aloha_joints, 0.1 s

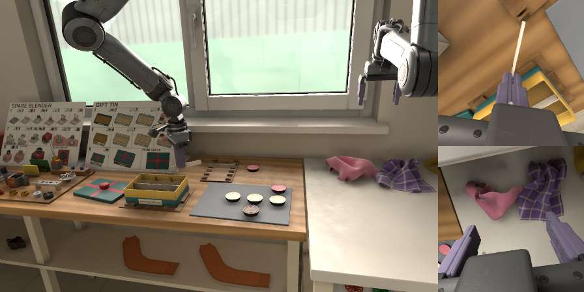R joints -17 1 1 123 8 -96 -8, 361 -262 274, 17 0 -98, 0 -100 0, 94. L joints -14 57 -34 97 -43 -37 37, 220 384 89, 0 0 -100, -77 -64 0, 1. Torso joints 759. Base. Camera -700 4 488, 91 24 -33, 23 -97 -6
[-0.239, 0.996, -0.590, 1.696, -0.756, -0.652, 0.637, 0.01, -0.298, 0.013, 0.009, 2.153, 0.134, -1.680, -0.139, 1.00, 0.759, 0.000, 0.000, 0.000]

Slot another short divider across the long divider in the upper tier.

[-0.438, 1.099, -0.525, 1.736, -0.611, -0.563, 0.823, 0.00, -0.299, 0.015, 0.008, 2.152, 0.134, -1.679, -0.137, 1.00, 0.759, 0.000, 0.000, 0.000]
